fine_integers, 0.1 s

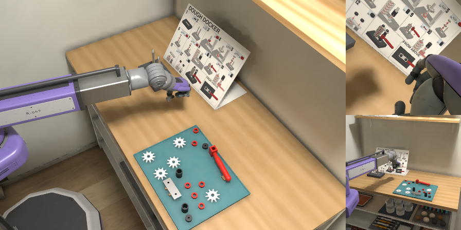R 716 -288 121, 0 0 -100, 99 -16 0, 16, tips 17 23 104, 17 73 105, 6 36 87, -8 31 78, -18 33 70. Base. Camera 29 -940 1172, 45 44 -78, 70 -71 0
71641,-28828,12150,-23905,-20324,24,1606,1692,2339,10408,1711,7268,10493,628,3623,8693,-838,3109,7792,-1845,3260,7042,0,0,0

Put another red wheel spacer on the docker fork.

69872,-33079,10861,-23788,-20585,23,1617,1696,2316,10417,1702,7263,10481,626,3636,8713,-840,3094,7751,-1804,3290,7101,0,0,0
